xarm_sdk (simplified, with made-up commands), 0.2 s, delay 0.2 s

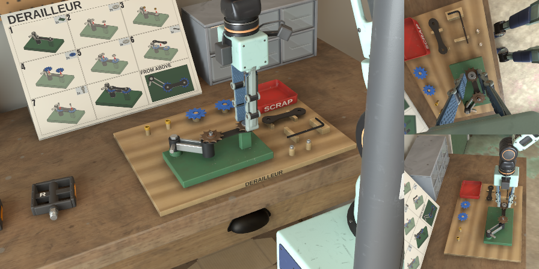R 440 37 985, 0 0 -100, -100 0 0, 33. Base. Camera -425 452 1555, 79 -29 -53, -40 -91 -9
arm.set_servo_cartesian([439.6, 37.1, 985.0, -179.8, 0.1, -89.9])
arm.set_gripper_position(203)
base.move(0.0, 0.0, 0.0)

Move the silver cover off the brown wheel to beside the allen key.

arm.set_servo_cartesian([439.7, 37.1, 985.1, -179.9, 0.1, -89.9])
arm.set_gripper_position(102)
base.move(0.0, -0.1, 0.0)
